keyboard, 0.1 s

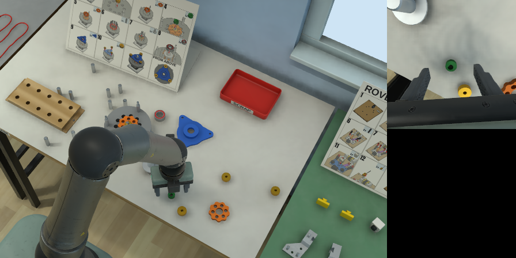R -12 1443 665, 0 100 0, 99 0 16, 70. Base. Camera 2303, 3 86 52, 100 -3 0

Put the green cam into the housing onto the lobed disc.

> f1 e2
